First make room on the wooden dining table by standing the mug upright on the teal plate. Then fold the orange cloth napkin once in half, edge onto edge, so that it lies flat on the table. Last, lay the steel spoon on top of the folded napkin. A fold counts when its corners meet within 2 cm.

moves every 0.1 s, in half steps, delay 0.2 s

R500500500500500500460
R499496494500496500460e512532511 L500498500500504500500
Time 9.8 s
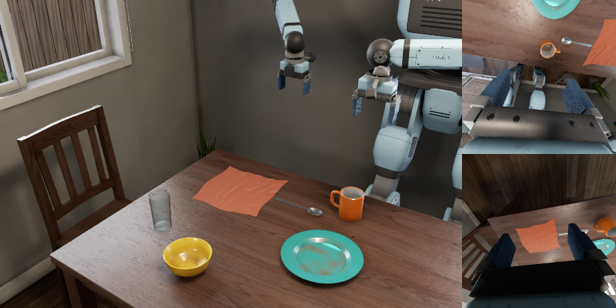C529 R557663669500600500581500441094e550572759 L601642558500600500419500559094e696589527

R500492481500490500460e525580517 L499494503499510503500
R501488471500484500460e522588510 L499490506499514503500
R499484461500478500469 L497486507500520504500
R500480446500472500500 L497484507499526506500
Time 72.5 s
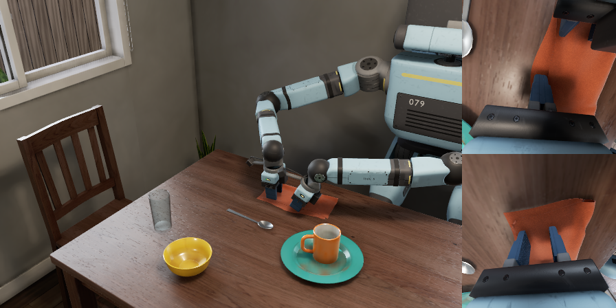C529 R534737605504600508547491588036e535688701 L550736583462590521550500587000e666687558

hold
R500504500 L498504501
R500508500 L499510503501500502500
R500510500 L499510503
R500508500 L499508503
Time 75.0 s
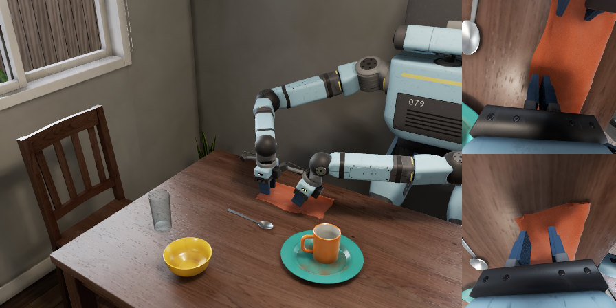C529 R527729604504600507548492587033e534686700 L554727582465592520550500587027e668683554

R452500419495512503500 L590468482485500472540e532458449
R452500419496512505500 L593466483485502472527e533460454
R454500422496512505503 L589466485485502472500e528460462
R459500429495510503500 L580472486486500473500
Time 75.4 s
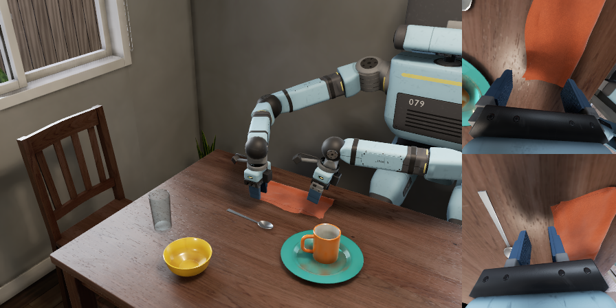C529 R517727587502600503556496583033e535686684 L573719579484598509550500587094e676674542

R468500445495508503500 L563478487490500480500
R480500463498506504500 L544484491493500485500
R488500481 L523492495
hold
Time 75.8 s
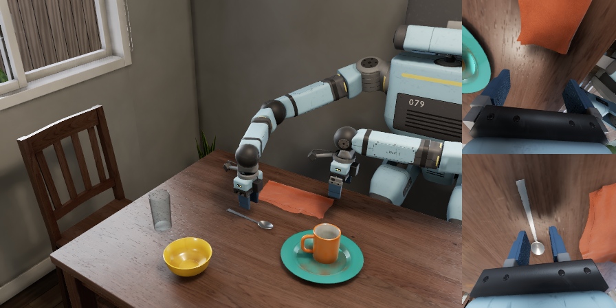C529 R510727575501600501561499579036e538685670 L588714576499600501550500587094e680669537

hold
hold
hold
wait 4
R499502503
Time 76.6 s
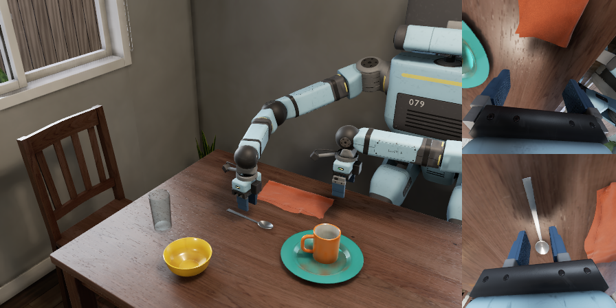C529 R509727574500600501562499579036e538685669 L588713576500600500550500587094e680668536

hold
R500500500
hold
R500502500500500500494
R502516496
R505530492
R506538491e506508494
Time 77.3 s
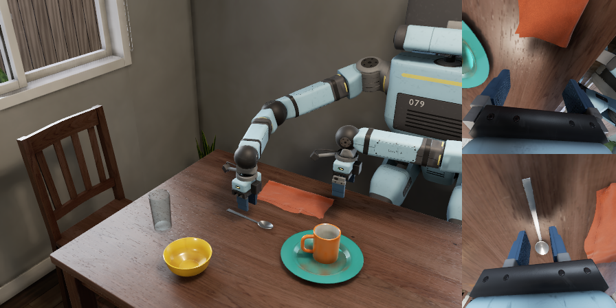C529 R509728574500600501562499579036e538686669 L588713576500600500550500587094e680668537

R506538491498502501500
R506534491
R506528494
R502516496
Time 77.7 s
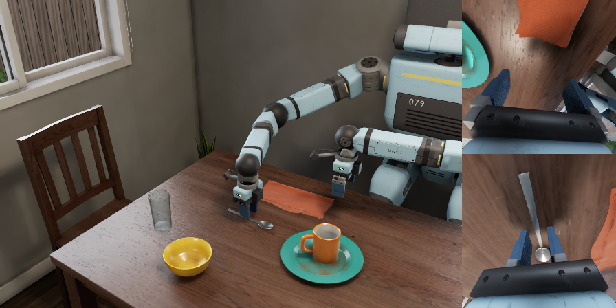C529 R511736572500600500562500578030e540689668 L588713576500600500550500587094e680668537

hold
hold
R498500501500500500470
hold
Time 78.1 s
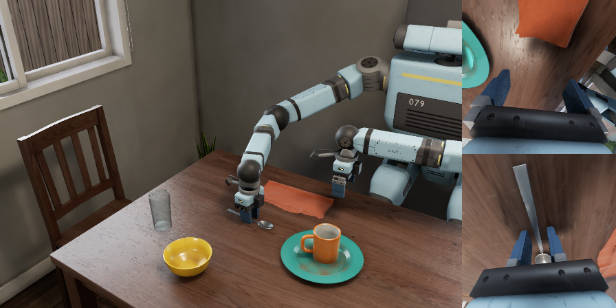C529 R511739571500600500562500578030e540690667 L588713576500600500550500587094e680668537

R500500500
hold
hold
hold
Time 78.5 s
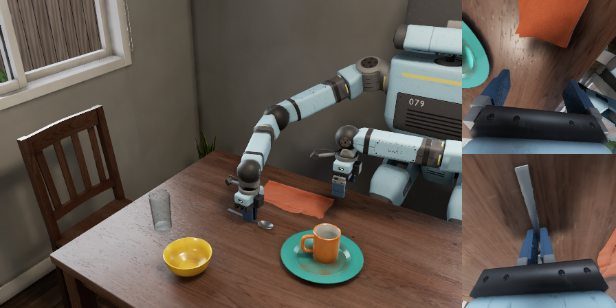C529 R511739571500600500562500578008e540690667 L588713576500600500550500587094e680668537

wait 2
R505476504
R512452509
R533440522500498500500
R556442538
R572462552501496497500
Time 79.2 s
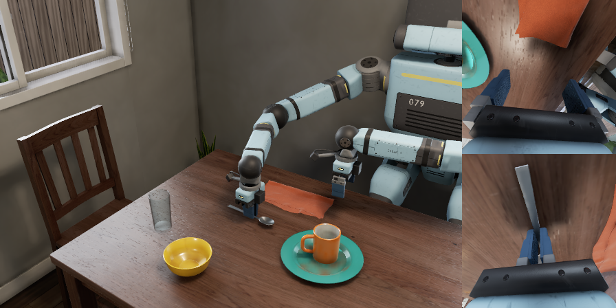C529 R513732573499600500562501578008e538687671 L588713576500600500550500587094e680668537

R583484559501492497500e487500567
R589496560502492499500e491502565
R592502561502494499500e493502561
R588508558501494497500e497506556
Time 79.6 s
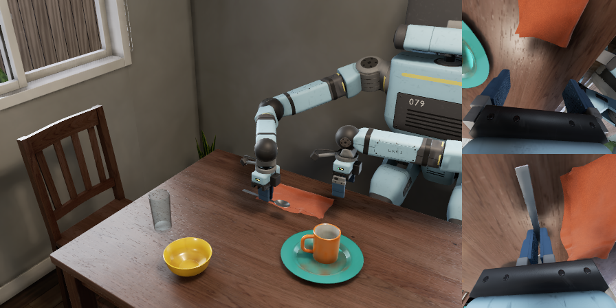C529 R530725584499600500559501581008e535687686 L588713576500600500550500587094e680668537

R579514555501494497500
R557522540
R535530523502498499500
R517522508
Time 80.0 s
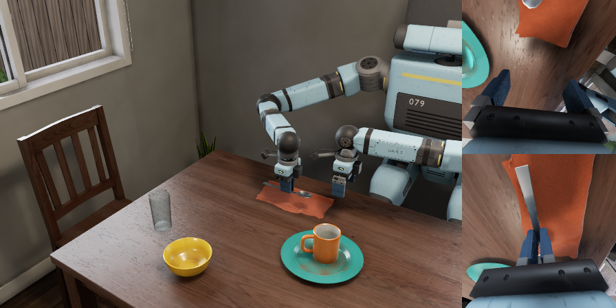C529 R548727597500600500555500583008e535689696 L588713576500600500550500587094e680668537

R504506502
hold
hold
hold
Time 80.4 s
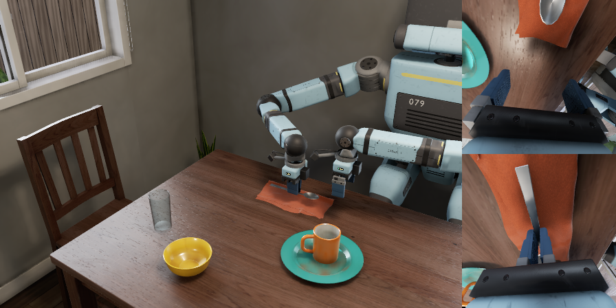C529 R551730599500600500555500584008e535690697 L588713576500600500550500587094e680668537

hold
R500512500
R500522500
R500526500
R500524500497498499500
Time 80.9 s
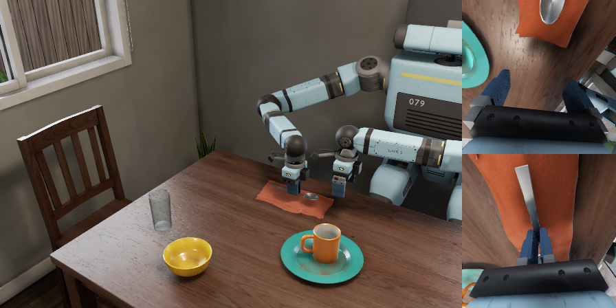C529 R551733599500600500555500584008e536690697 L588713576500600500550500587094e680668537

R500522500
R500520500500500500516
hold
R500504500
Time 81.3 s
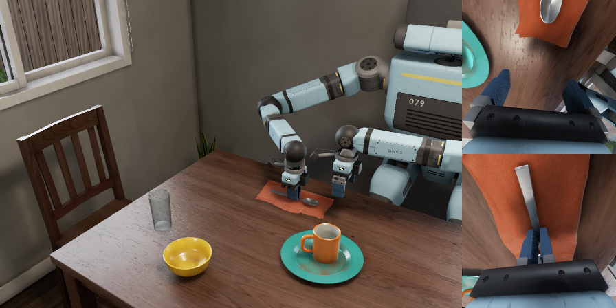C529 R551738599500600500554500584008e536692698 L588713576500600500550500587094e680668537

hold
hold
hold
R500478500
R500456500500500500540
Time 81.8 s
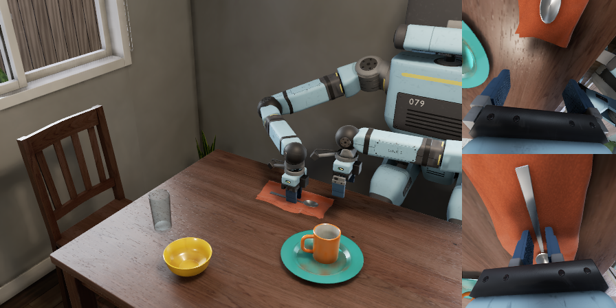C529 R551738599500600500554500584024e536692698 L588713576500600500550500587094e680668537

R493434504500500500540
R483422511500502500540
R458430524500502500540
R436448537500500500529
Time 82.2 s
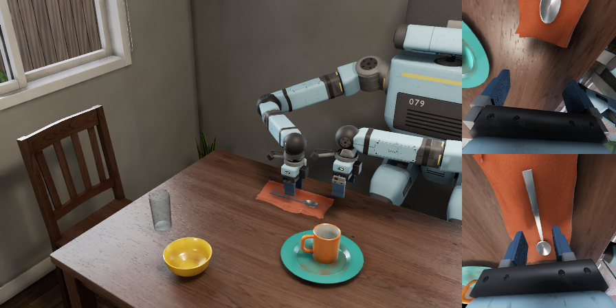C529 R549725600500600500555500584065e535688699 L588713576500600500550500587094e680668537

R424462545
R421468544
R423472543
R429474541e498472539
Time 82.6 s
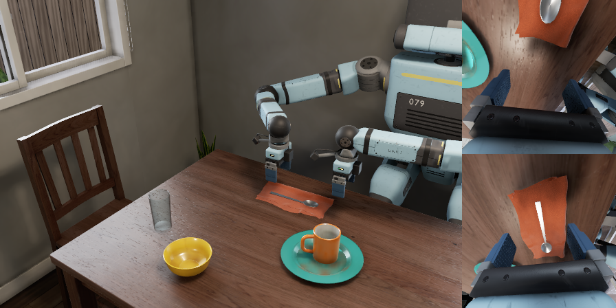C529 R534715609500600500555500584094e534681708 L588713576500600500550500587094e681668537

R445480532
R463486520
R483494511
R495498503
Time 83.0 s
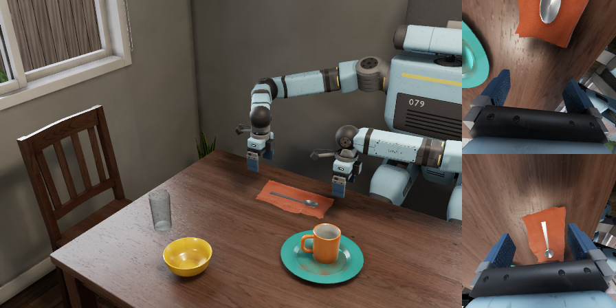C529 R521711616500600500555500584094e533677715 L588713576500600500550500587094e680668537

hold
R500500500
hold
hold
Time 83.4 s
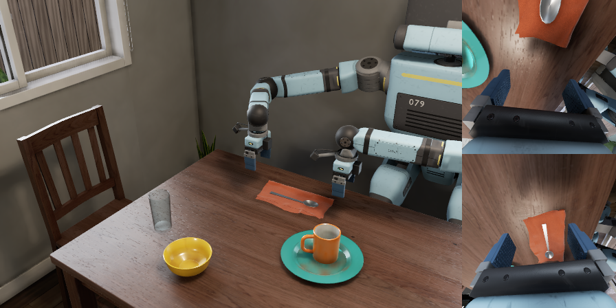C529 R521710616500600500555500584094e533677715 L588713576500600500550500587094e680668537

hold
hold
hold
hold
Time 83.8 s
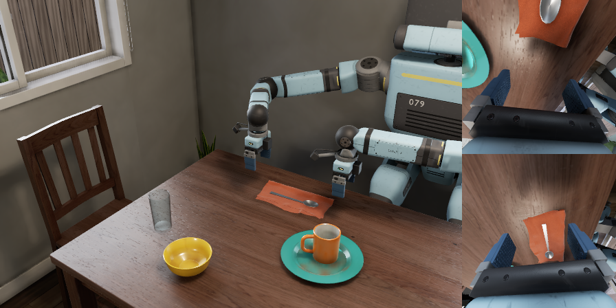C529 R521710616500600500555500584094e533677715 L588713576500600500550500587094e680668537

hold
hold
hold
hold
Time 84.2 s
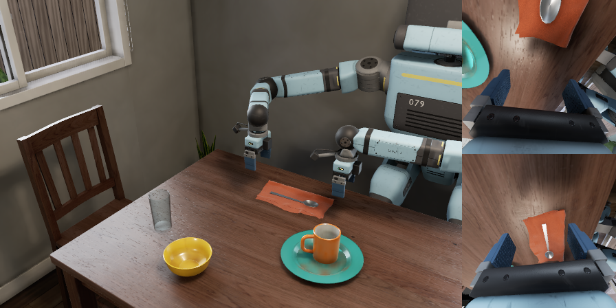C529 R521710616500600500555500584094e533677715 L588713576500600500550500587094e680668537

done
